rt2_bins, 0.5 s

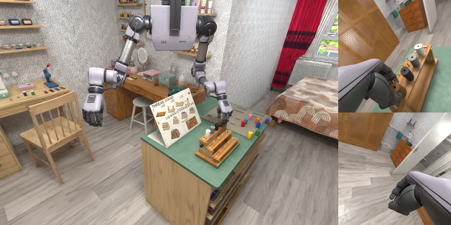R 530 -410 1057, 0 0 -100, 99 -14 0, 3, tips 15 37 125, 21 56 125, 5 55 125, -12 57 122, -30 57 109. L 346 285 910, 0 -1 -100, -99 -17 0, 22, tips 15 -28 124, 22 -66 125, 5 -64 125, -11 -41 60, -27 -39 55. Base. Camera 1251 -177 1510, -86 11 -49, 12 99 2

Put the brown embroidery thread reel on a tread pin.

0 128 128 128 128 128 128 244 128 128 128 128 128 128 128 128 128 128 128 128 128 128 128 128 128 128 128 128 128 191 127 133 129 128 125 128 128 126 128 128 128 128 128 128 128 128 128 128
